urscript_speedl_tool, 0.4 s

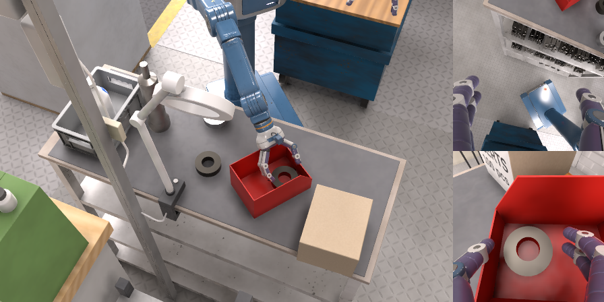R 112 1429 853, 38 72 -58, -83 -1 -56, 93, tips 0 -56 146, 12 54 147, -12 54 147. L 419 1172 1311, -20 92 -33, -98 -16 15, 126, tips 0 75 145, 12 -74 147, -12 -74 147. Camera 2531, -4 84 54, 100 5 0

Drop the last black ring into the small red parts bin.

speedl(in_tool([0.008, 0.000, -0.009, 0.00, -0.01, 0.01]), a=5) # right
rq_move(65) # right
set_thumb([0.000, 0.000, 0.000]) # right
set_index([0.000, 0.000, 0.000]) # right
set_middle([0.000, 0.000, 0.000]) # right
speedl(in_tool([0.000, 0.000, 0.000, 0.00, 0.00, 0.00]), a=5) # left
rq_move(0) # left
set_thumb([0.000, 0.000, 0.000]) # left
set_index([0.000, 0.000, 0.000]) # left
set_middle([0.000, 0.000, 0.000]) # left
